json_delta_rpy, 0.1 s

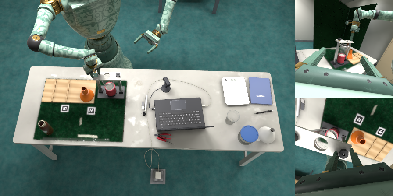R 470 -162 256, -1 -1 -100, 12 -99 1, 36. L 409 196 255, 37 -93 2, -93 -37 1, 110. Base. Camera 1413 -251 1801, -38 18 -91, 44 90 0

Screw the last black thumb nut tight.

{"right": {"position": {"x": -0.5, "y": 0.0, "z": 0.3}, "rotation": {"roll": 0.1, "pitch": 0.4, "yaw": 12.6}}}
